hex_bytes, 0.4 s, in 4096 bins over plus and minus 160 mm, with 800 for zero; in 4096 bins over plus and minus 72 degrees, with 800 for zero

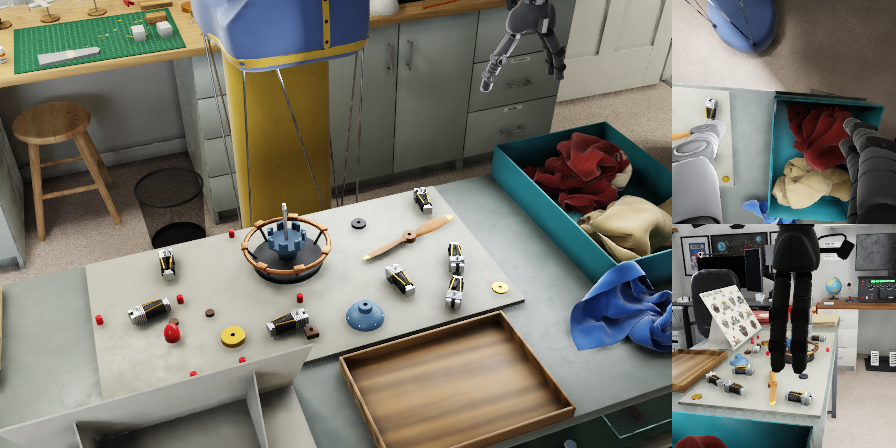R 409 737 1463, 0 100 0, 94 0 35, 152, tips 0 -91 177, 15 89 178, -15 89 178. Base. Camera 1014, -1 62 78, 100 1 0

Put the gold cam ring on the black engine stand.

6272F69217FF8027923168008AC7F880071E7F880071E7F8800800800
